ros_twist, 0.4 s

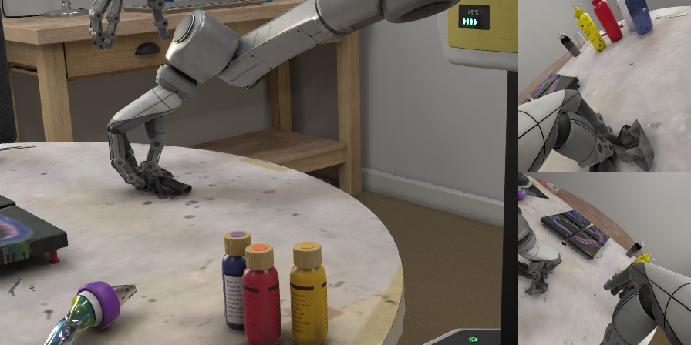R 548 -439 213, 0 0 -100, 100 0 0, 104, tips 9 -10 133, 25 112 135, 7 113 135, -11 113 131. L 660 -267 17, 0 0 -100, -87 50 0, 0, tips 17 -43 134, 26 -56 136, 5 -53 136, -11 -52 131. Camera 1280 832 357, -59 -76 -26, -78 62 -5

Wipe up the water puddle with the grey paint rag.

right_twist: {linear: {x: 0.000, y: 0.000, z: 0.000}, angular: {x: 0.00, y: 0.00, z: 0.00}}
right_gripper: {position: 0.104}
right_thumb: {thumb_x: 0.000, thumb_y: 0.000, thumb_z: 0.000}
right_index: {index_x: 0.000, index_y: 0.000, index_z: 0.000}
right_middle: {middle_x: 0.000, middle_y: 0.000, middle_z: 0.000}
right_ring: {ring_x: 0.000, ring_y: 0.000, ring_z: 0.000}
left_twist: {linear: {x: -0.008, y: -0.031, z: 0.001}, angular: {x: 0.00, y: 0.00, z: 0.00}}
left_gripper: {position: 0.000}
left_thumb: {thumb_x: 0.000, thumb_y: 0.000, thumb_z: 0.000}
left_index: {index_x: 0.000, index_y: 0.000, index_z: 0.000}
left_middle: {middle_x: 0.000, middle_y: 0.000, middle_z: 0.000}
left_ring: {ring_x: 0.000, ring_y: 0.000, ring_z: 0.000}
